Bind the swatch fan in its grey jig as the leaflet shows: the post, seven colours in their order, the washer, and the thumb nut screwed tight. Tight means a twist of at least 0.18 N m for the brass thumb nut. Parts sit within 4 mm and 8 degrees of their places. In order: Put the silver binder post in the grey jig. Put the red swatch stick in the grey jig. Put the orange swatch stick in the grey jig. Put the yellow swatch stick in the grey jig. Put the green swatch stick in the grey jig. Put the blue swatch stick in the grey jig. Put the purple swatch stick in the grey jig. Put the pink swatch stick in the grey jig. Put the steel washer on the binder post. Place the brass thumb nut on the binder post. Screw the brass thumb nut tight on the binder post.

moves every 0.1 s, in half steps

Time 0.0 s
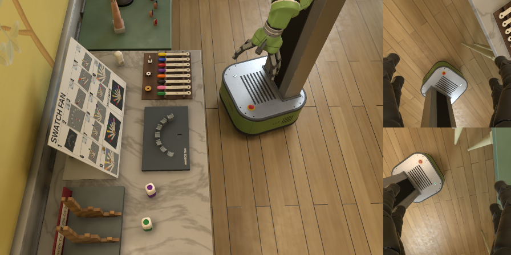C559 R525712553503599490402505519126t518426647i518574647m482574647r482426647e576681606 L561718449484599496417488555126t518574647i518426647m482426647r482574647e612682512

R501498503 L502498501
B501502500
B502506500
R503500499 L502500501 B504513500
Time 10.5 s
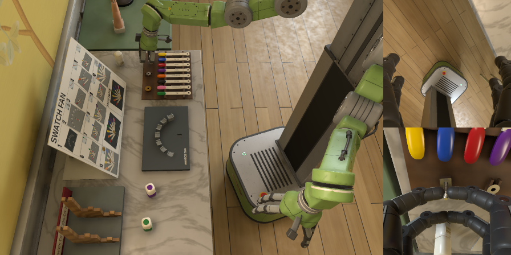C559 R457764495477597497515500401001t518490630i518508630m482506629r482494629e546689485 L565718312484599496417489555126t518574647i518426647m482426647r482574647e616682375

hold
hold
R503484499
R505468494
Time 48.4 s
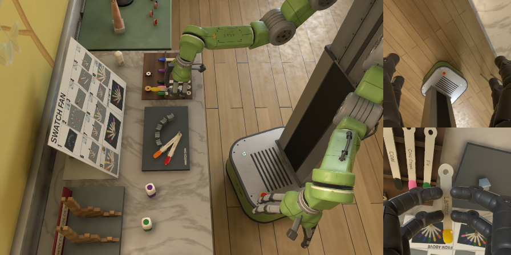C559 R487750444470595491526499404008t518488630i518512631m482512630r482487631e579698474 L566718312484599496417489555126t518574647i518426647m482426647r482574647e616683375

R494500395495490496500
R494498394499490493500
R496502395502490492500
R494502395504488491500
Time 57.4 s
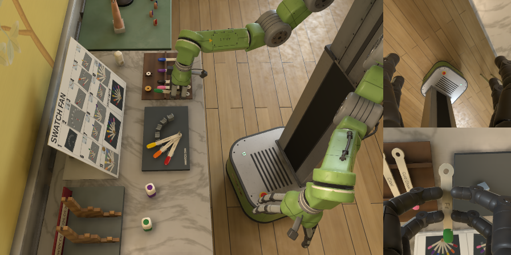C559 R490752440479597494504494400008t518488630i518512631m482512631r482488631e575698472 L566718312484599496417489555126t518574647i518426647m482426647r482574647e616682375

R484484398491500515500
R481494394
R481498394498500499500
R483504399503500493500
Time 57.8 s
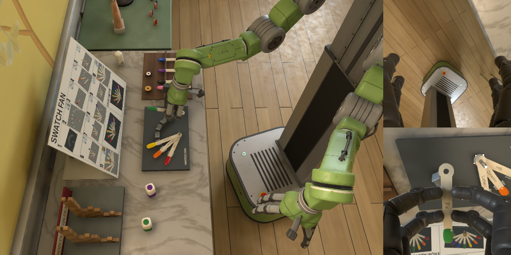C559 R486751418476597492504493400008t518488630i518512631m482512631r482488631e569698465 L565718312484599496417489555126t518574647i518426647m482426647r482574647e616683375

R487510410510500489500
R489516433510500487500
R492520455510500489500
R498524477
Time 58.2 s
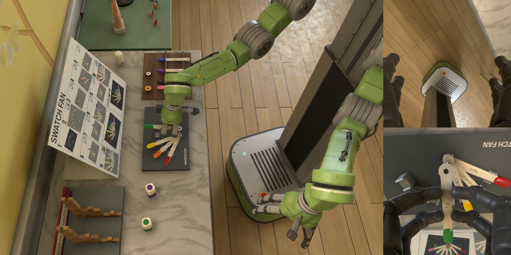C559 R484755404484599500503500400008t518488630i518512631m482512631r482488631e556692453 L565718312484599496417489555126t518574647i518426647m482426647r482574647e616683375

R502520492501500498500
R501512503
hold
hold
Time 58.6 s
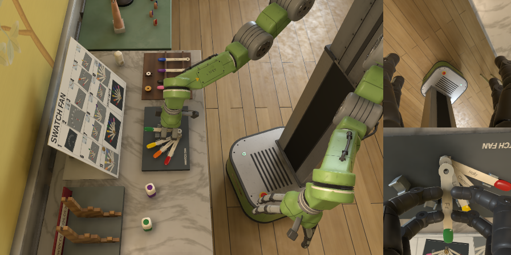C559 R484758404484599500503500400008t518488630i518512631m482512631r482488631e555692451 L566718312484599496417489555126t518574647i518426647m482426647r482574647e616683375

hold
R501500503
R500502504
R500502504
R501502503
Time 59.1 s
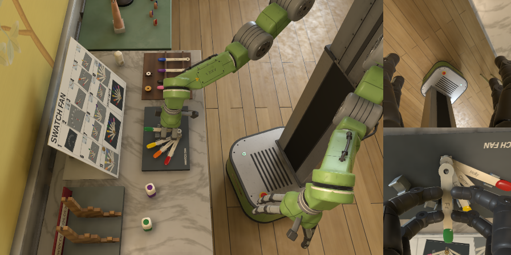C559 R484758404484599500503500400008t518488630i518512631m482512631r482488631e555692451 L566718312484599496417489555126t518574647i518426647m482426647r482574647e616683375

R502504501
R502506501
R502506501
R502508501
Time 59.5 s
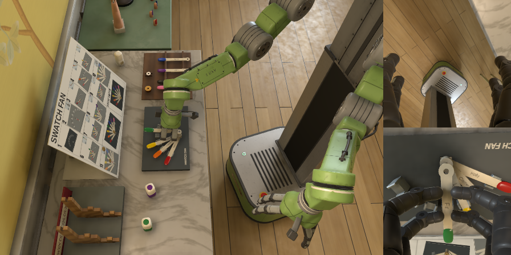C559 R484759404484599500503500400008t518488630i518512631m482512631r482488631e555692451 L566718312484599496417489555126t518574647i518426647m482426647r482574647e616683375

R503508504
R503510504
R501510503499500497500
R501510503500500496500
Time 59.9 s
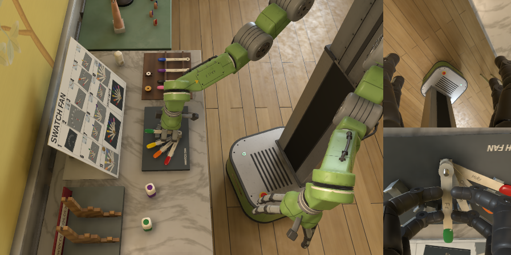C559 R484762404485599499503500400008t518488630i518512631m482512631r482488631e555693451 L566718312484599496417489555126t518574647i518426647m482426647r482574647e616683375

hold
hold
hold
R502498501
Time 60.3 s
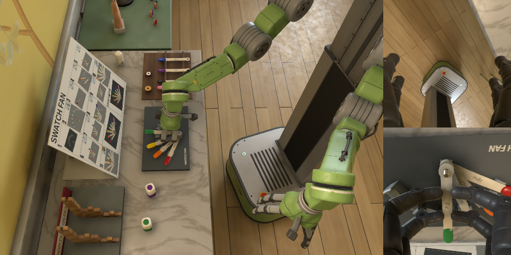C559 R484763404486599500503500400008t518488630i518512631m482512631r482488631e554692451 L566718312484599496417489555126t518574647i518426647m482426647r482574647e616683375

R502500501
R499508502500500491500
R497516501500500480500
R497516501500500480500
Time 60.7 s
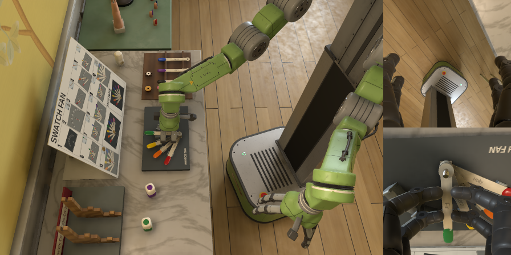C559 R484765404493600500503500400008t518488630i518512631m482512631r482488631e550690449 L566718312484599496417489555126t518574647i518426647m482426647r482574647e616683375

R499512502500500487500
R501506503499500493500
hold
R503500504500500500500
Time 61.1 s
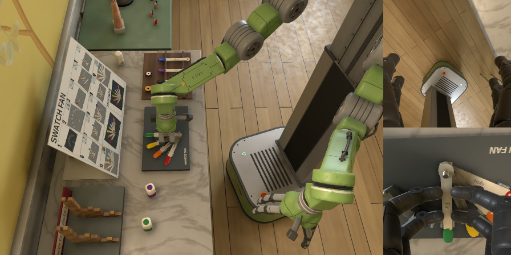C559 R484766404499600500503500400008t518488630i518512631m482512631r482488631e546688448 L566718312484599496417489555126t518574647i518426647m482426647r482574647e616683375

hold
Rt500505496i500491495m500491495r500509495
Rt500502499i500497499m500497499r500503499
R501498503t500499500i500501500m500501500r500499500
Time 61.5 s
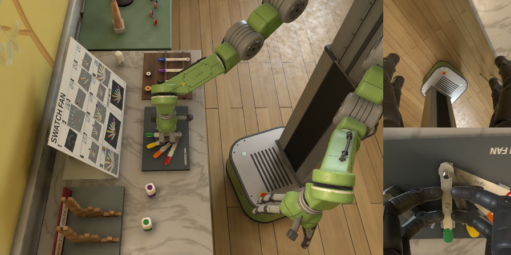C559 R484766404499600500503500400008t518488630i518512631m482512631r482488631e547688448 L566718312484599496417489555126t518574647i518426647m482426647r482574647e616683375

R502496501t500498500
R502492501t500497500i500503500m500503500r500497500
R501478503t500497500i500504500m500504500r500496500
R501462507498500504500i500503500m500503500
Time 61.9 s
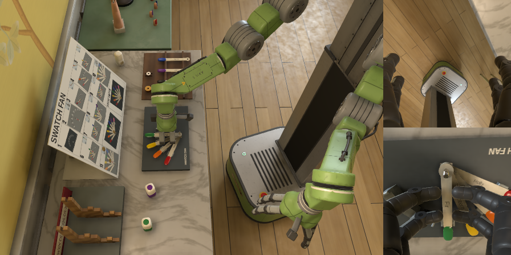C559 R484764404499600500503500400013t518485630i518515631m482515631r482486631e547688448 L565718312484599496417489555126t518574647i518426647m482426647r482574647e616683375

R504454530495500511500
R507456561492500518500t500499500
R511470589492500523500
R513486605494500522500
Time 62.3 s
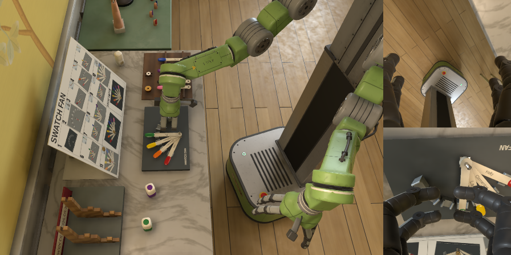C559 R485756415487599495504495400016t518484630i518516631m482516631r482484631e559694459 L566718312484599497417488555126t518574647i518426647m482426647r482574647e616682375

R513498610497502521500e578528565
R511502609500502520500e575518557 Le500500500
R511504609502500519500
R511506609503500517500
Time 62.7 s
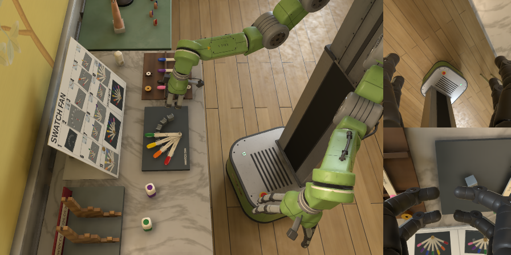C559 R487756438474596493504494400016t518484630i518516631m482516631r482484631e575699471 L566718312484599497417489555126t518574647i518426647m482426647r482574647e616682375

R512504607505502513500
R514504608506502511500
R513504610507502508500
R512504607506502505500
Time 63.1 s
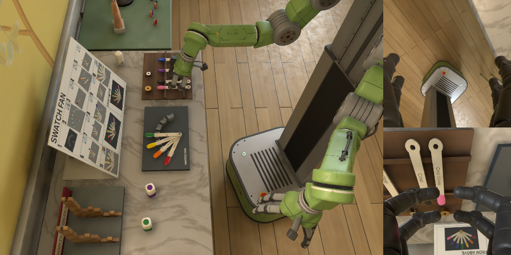C559 R489756461466594496504497400016t518484630i518516631m482516631r482484631e586701477 L566718312484599496417488555126t518574647i518426647m482426647r482574647e616682375

R510504606505500503500
R512506607505500498500
R512506607504502495500
R511506604503502495500
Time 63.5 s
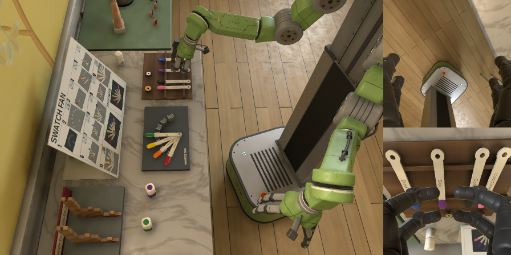C559 R490757481465594498504500400016t518484630i518516631m482516631r482484631e589701478 L566718312484599496417489555126t518574647i518426647m482426647r482574647e616682375

R511504591503500495500
R509504570501500494500
R505502542
hold
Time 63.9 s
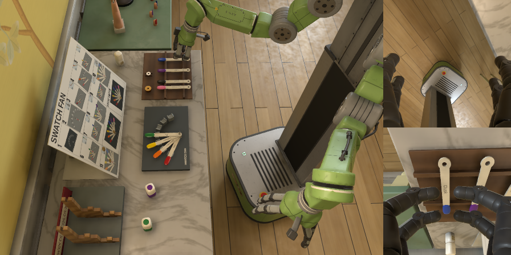C559 R492758498469595498504500400016t518484630i518516631m482516631r482484631e586700479 L565718312484599496417489555126t518574647i518426647m482426647r482574647e616682375

hold
hold
R496508500501500487500e470510508
R491520500501500474500e440506514
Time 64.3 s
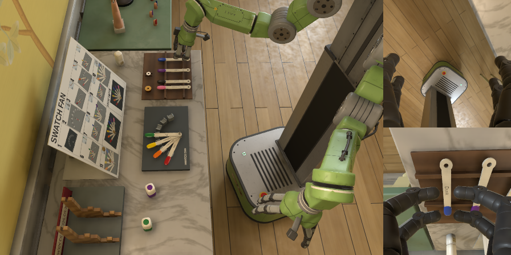C559 R492759499472596499504500400016t518484630i518516631m482516631r482484631e584701479 L566718312484599496417489555126t518574647i518426647m482426647r482574647e616683375

R489524499500500467500e429496515
R491522500501500470500e432484514 Le500500500
R496524500502500472500
R500522500501500478500
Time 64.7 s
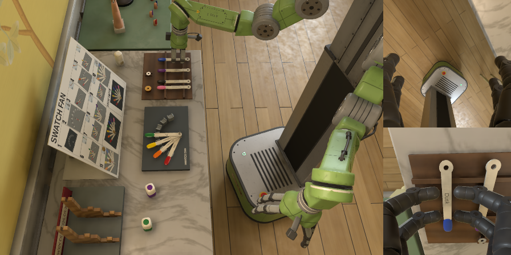C559 R490765498494600500504500400016t518484630i518516631m482516631r482484631e570699482 L565718312484599496417489555126t518574647i518426647m482426647r482574647e615683374

R504518500500500487500
R504514500
hold
hold
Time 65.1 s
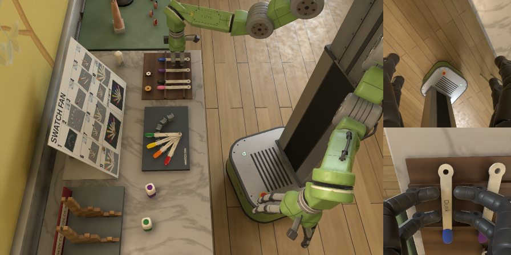C559 R491768498500600500504500400016t518484630i518516631m482516631r482484631e566699483 L566718312484599496417489555126t518574647i518426647m482426647r482574647e616683375

hold
Rt500505501i500495500m500495500r500505500
hold
Rt500505500i500495500m500495500r500505500
Rt500504500i500495500m500495500r500505500
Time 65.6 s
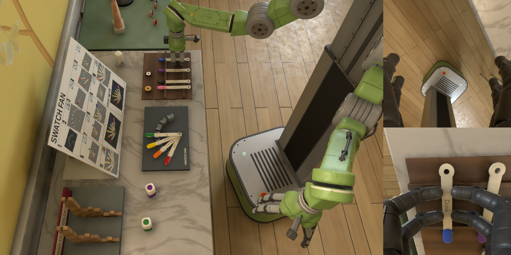C559 R491768498500600500504500400009t518488631i518513631m482512631r482488631e566699482 L565718312484599496417489555126t518574647i518426647m482426647r482574647e615683374

R502500501t500499499i500499499m500499499r500501499
Rt500502497i500494496m500494496r500506496
Rt500505495i500490493m500490493r500510493
Rt500507495i500489493m500488493r500512493
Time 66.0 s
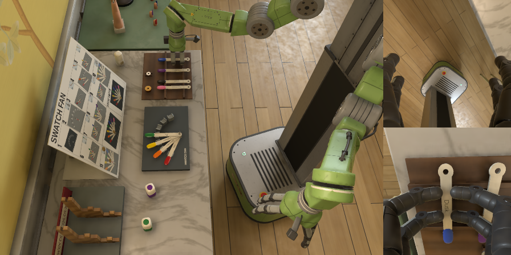C559 R491768498500600500504500400008t518487630i518512631m482512631r482487631e566699483 L566718312484599496417489555126t518574647i518426647m482426647r482574647e615683374

Rt500507496
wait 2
R502486501
R501468498501502503500
R500448491503504508500
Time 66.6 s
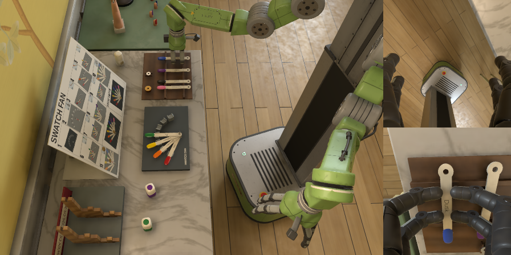C559 R491765498499600500503500400008t518488631i518512631m482512631r482487631e567698482 L565718312484599496417489555126t518574647i518426647m482426647r482574647e615683374

R501438478502506514500
R501440450501508521500
R499452422500510524500
R497468406498510523500
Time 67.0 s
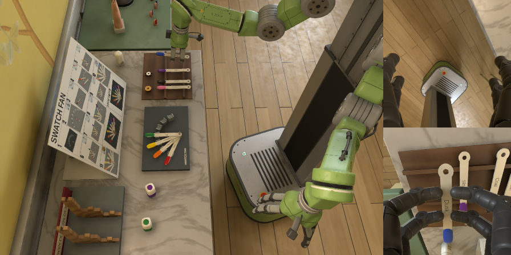C559 R490753488486599502497502400008t518488631i518512631m482512631r482487631e576699479 L566718312484599496417489555126t518574647i518426647m482426647r482574647e615683374

R495484401494512522500
R494492398492512518500
R494494398489510515500
R495496401489510510500
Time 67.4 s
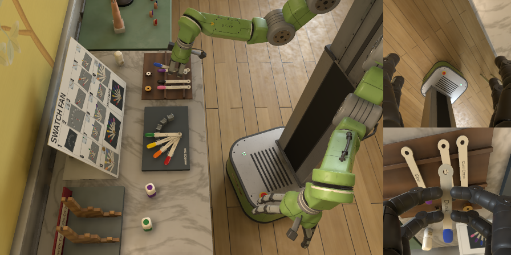C559 R489751467473596500489497401008t518488631i518512631m482512631r482487631e581701476 L565718312484599496417489555126t518574647i518426647m482426647r482574647e615683374

R495498401488510508500
R494498398489510504500
R494498398492510498500
R493500397494512495500
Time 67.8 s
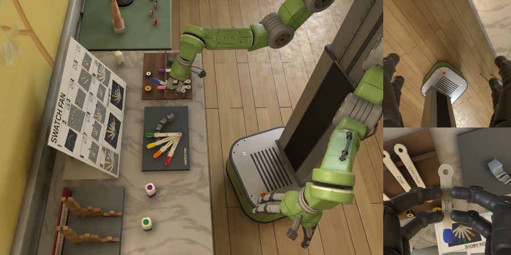C559 R487751448470595496482491402008t518488631i518512631m482512631r482487631e578702473 L566718312484599496417489555126t518574647i518426647m482426647r482574647e615683374

R493502397494512493500
R493502397498510490500
R492500399501510487500
R493504406506510487500
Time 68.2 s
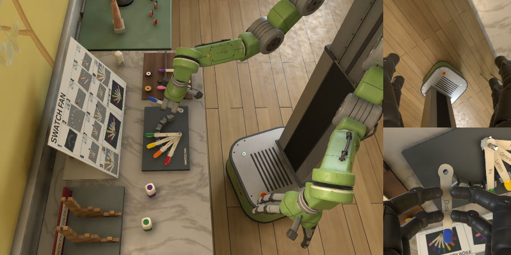C559 R486751423477597498472492404008t518488631i518512631m482512631r482487631e566699464 L565718312484599496417489555126t518574647i518426647m482426647r482574647e615683374

R495510416508510488500
R496516437507508490500
R498520457504506491500
R500522480503502495500
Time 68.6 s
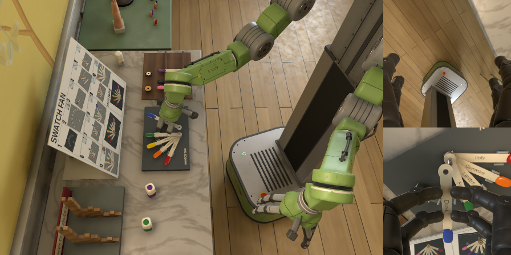C559 R485755409485599505466500406008t518488631i518512631m482512631r482487631e556694452 L565718312484599496417489555126t518574647i518426647m482426647r482574647e616683375

R501518494
R502510501
hold
hold
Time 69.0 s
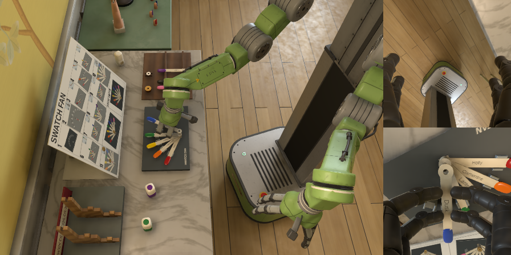C559 R485758408485599506466501406008t518488631i518512631m482512631r482487631e555694451 L566718312484599496417489555126t518574647i518426647m482426647r482574647e616683375

hold
R500502504
R500504504
R503506504
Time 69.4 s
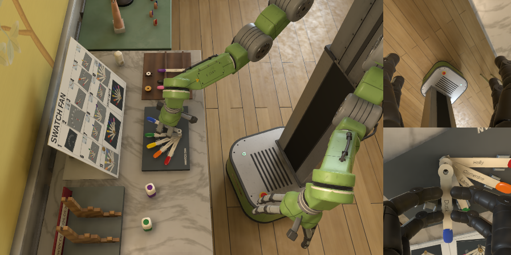C559 R485758408485599506466500406008t518488631i518512631m482512631r482487631e555694451 L566718312484599496417489555126t518574647i518426647m482426647r482574647e616683375

R501506503
R501508503
R502508501t500506497r500513492
R502508501
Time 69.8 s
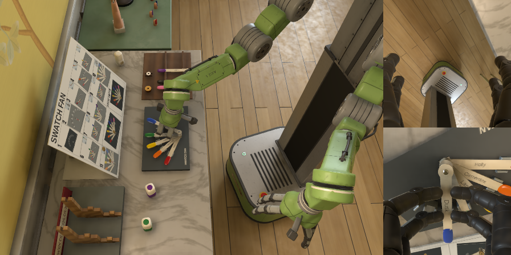C559 R485760408485599506466500406008t518488631i518512631m482512631r482487631e555694451 L566718312484599496417489555126t518574647i518426647m482426647r482574647e616683375

R502508501
R501510503498500499500
R501510503497500496500
hold
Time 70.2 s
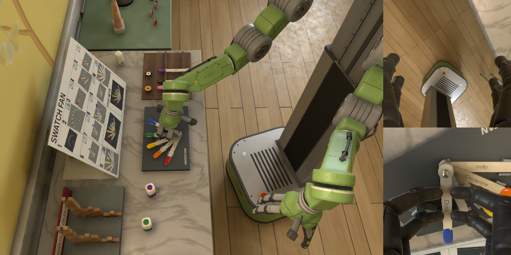C559 R485762408487599505466500406008t518488631i518512631m482512631r482487631e555695451 L566718312484599496417489555126t518574647i518426647m482426647r482574647e616683375

R501500503
hold
hold
R501506503497500492500
R499512502493500481500
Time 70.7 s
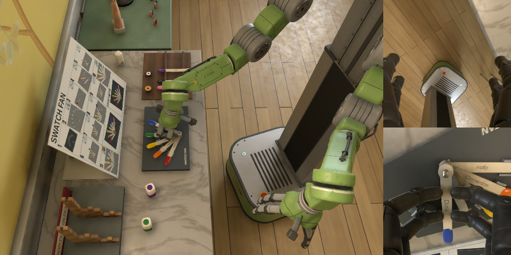C559 R485763408489599504466500406008t518488631i518512631m482512631r482487631e554694451 L566718312484599496417489555126t518574647i518426647m482426647r482574647e616683375

R497512501493500481500
R499510502495500487500
hold
R503504504499500497500
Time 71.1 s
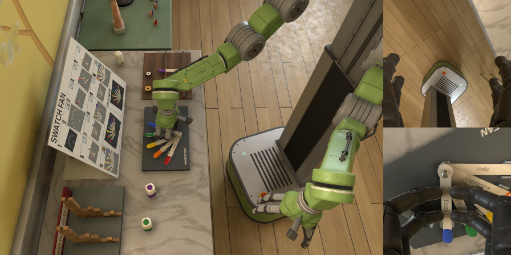C559 R485765408499600501466500406008t518487631i518511630m482511630r482487631e549692450 L566718312484599496417489555126t518574647i518426647m482426647r482574647e616683375

hold
hold
R501500503t500503498i500494497m500494497r500507496
R501498503t500501500i500499500m500499500r500501500
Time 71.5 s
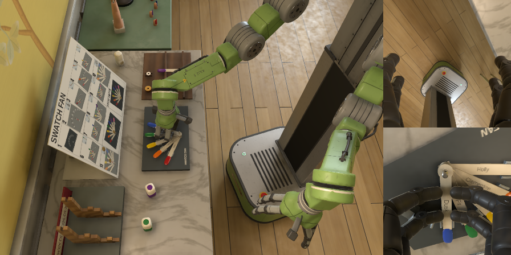C559 R485765408500600500466500406008t518487631i518512630m482512631r482487631e548692450 L566718312484599496417489555126t518574647i518426647m482426647r482574647e616683375

Rt500499500i500501500m500501500r500499500
R502492501t500498500i500502500m500502500r500498500
R502476501499500502500t500497500i500503500m500503500r500497500
R503460508497498505500t500497500i500504500m500504500r500497500
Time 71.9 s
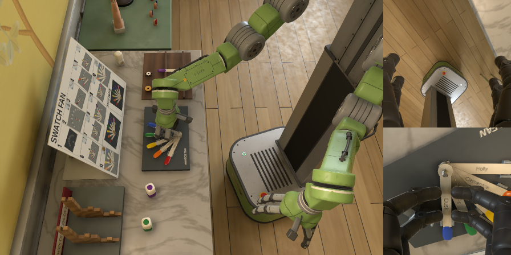C559 R485763408499600500466500406012t518486631i518513630m482513631r482486631e549692451 L565718312484599496417489555126t518574647i518426647m482426647r482574647e616683375

R506458538495494515500
R508462572493490523500
R514476597494486528500
R516490609497486530500
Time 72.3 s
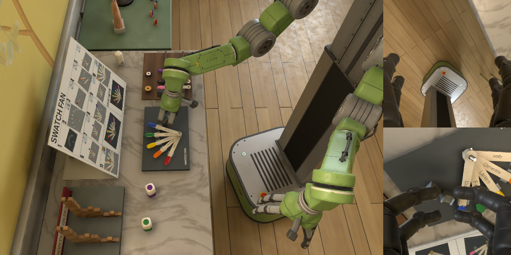C559 R486756420484599495473491404016t518484631i518516630m482516631r482484631e562698462 L566718312484599497417488555126t518574647i518426647m482426647r482574647e616683375

R517502616502486525500
R513504614505486522500
R514506612509486519500
R515506611511486514500
